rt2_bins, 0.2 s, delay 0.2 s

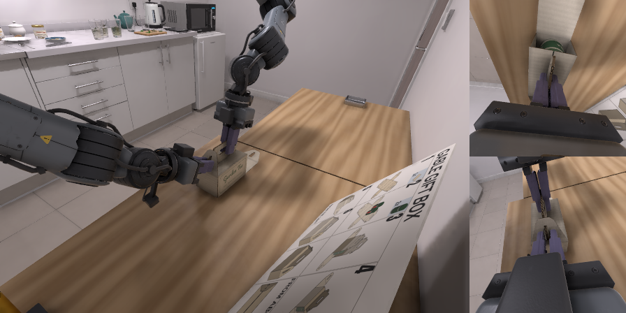R 267 -64 95, 10 88 -47, 99 -11 0, 12. L 276 26 99, -3 -26 -97, 99 -11 0, 8. Base. Camera 552 -460 451, -38 74 -56, 87 49 6

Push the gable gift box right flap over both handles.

0 128 128 128 128 128 128 222 128 129 130 128 128 128 242 128 128 128
